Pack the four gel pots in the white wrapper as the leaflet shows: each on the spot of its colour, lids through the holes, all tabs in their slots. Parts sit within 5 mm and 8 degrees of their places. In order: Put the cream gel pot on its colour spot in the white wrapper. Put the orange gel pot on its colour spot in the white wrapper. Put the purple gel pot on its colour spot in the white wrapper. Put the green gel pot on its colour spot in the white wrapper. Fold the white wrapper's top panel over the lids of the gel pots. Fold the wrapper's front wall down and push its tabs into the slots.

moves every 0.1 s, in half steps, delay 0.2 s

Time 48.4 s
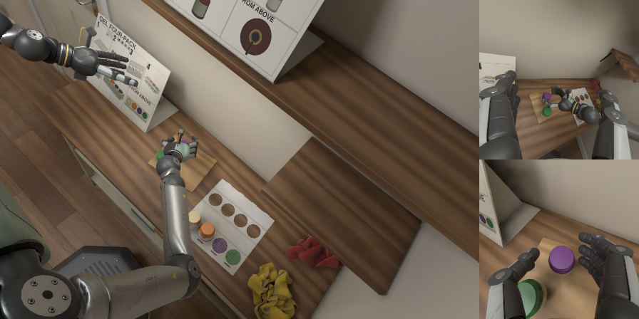C559 R489752407511558580599500486063t500459644i523539646m500539647r477540647e501693275 L447672414586545522543458420126t500576645i523426647m500426647r477426647e309627395

R501514496
hold
hold
hold
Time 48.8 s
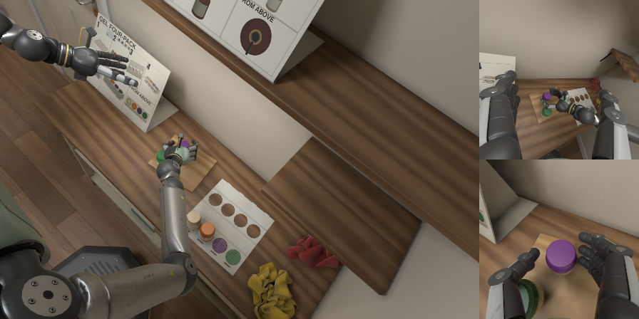C559 R490757407511558580599500486063t500459644i523539646m500539647r477540647e499694276 L447672414586545522543458420126t500576645i523426647m500426647r477426647e309628396

Rt500504500i500497500m500496500r500497500
R499498496t500507500i500493500m500493500r500493500
Rt500510500i500490500m500490500r500490500
Rt500511500i500489500m500489500r500488500
Rt500501500i500501500m500501500r500499500
Rt500504499i500501500m500501499r500500499
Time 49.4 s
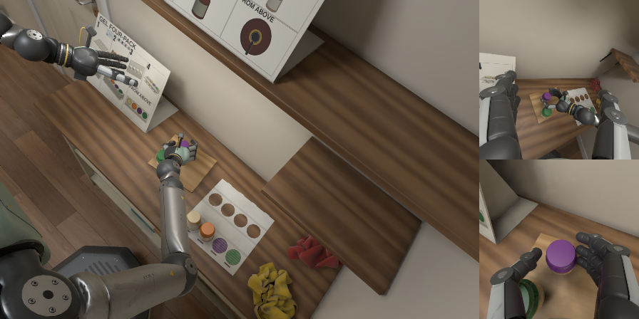C559 R490757407511558580599500486052t500464645i523533646m500534647r477535647e499694276 L447672414586545522543458420126t500576645i523426647m500426647r477426647e309628395

Rt500509498i500500499m500499499r500497499
Rt500511497i500497499m500496499r500495499
R501486498t500514497i500492499m500491499r500490499
R501464498r500488498
